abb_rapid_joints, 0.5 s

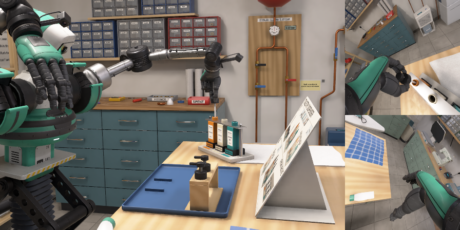R joints 120 84 -73 110 -102 103 -135, 426 -421 336, 0 0 -100, 91 -43 0, 96, tips 15 -12 123, 21 106 124, 4 106 125, -13 107 122, -28 104 102. L joints 138 58 -131 74 78 -110 116, 485 539 223, 0 0 -100, 41 -91 0, 25, tips 15 -26 124, 24 -67 125, 6 -65 125, -10 -43 56, -22 -42 51. Torso joints 256. Camera 964 -1091 435, -38 91 -16, 93 38 -2
T_ROB_R: MoveAbsJ [120.0,83.5,-72.7,109.9,-102.4,102.8,-135.4], vmax, fine, tool0;
T_ROB_R: g_MoveTo 96.0;
T_ROB_R: Set_thumb [15.0,-12.0,123.1];
T_ROB_R: Set_index [21.1,105.7,124.2];
T_ROB_R: Set_middle [4.0,106.2,125.3];
T_ROB_R: Set_ring [-12.5,106.7,121.6];
T_ROB_R: Set_little [-28.2,104.4,102.2];
T_ROB_L: MoveAbsJ [138.2,57.9,-131.2,73.5,78.2,-110.4,115.6], vmax, fine, tool0;
T_ROB_L: g_MoveTo 24.8;
T_ROB_L: Set_thumb [15.5,-26.2,124.1];
T_ROB_L: Set_index [23.6,-66.8,125.2];
T_ROB_L: Set_middle [6.0,-65.3,125.0];
T_ROB_L: Set_ring [-10.0,-42.8,55.7];
T_ROB_L: Set_little [-21.8,-41.5,51.1];
Set_torso [255.7];

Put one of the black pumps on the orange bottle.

T_ROB_R: MoveAbsJ [120.0,83.6,-72.7,109.9,-102.4,102.8,-135.4], vmax, fine, tool0;
T_ROB_L: MoveAbsJ [133.1,60.4,-130.8,76.8,77.1,-106.3,119.9], vmax, fine, tool0;
T_ROB_L: g_MoveTo 10.4;
T_ROB_L: Set_thumb [16.3,-43.3,119.9];
T_ROB_L: Set_index [22.2,-57.2,122.5];
T_ROB_L: Set_middle [6.2,-57.2,121.3];
T_ROB_L: Set_ring [-10.1,-43.1,55.5];
T_ROB_L: Set_little [-21.4,-41.5,51.0];
